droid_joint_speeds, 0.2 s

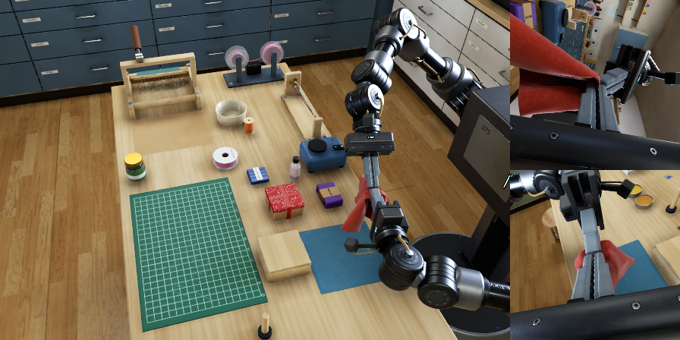R joints 133 10 -125 84 0 29 -53, 589 105 1037, 18 81 -56, 98 -21 0, 2. L joints 99 42 -94 77 6 67 11, 595 136 1026, -21 -98 -3, -1 -3 100, 2. Torso joints 474. Camera 1067 797 1816, -19 -71 -68, -97 26 0

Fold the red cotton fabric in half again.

[0.00, 0.00, 0.00, -0.01, 0.00, 0.00, 0.00, 0.64, 0.00, 0.00, 0.00, 0.00, 0.00, 0.00, 0.00, 0.96, 0.000]
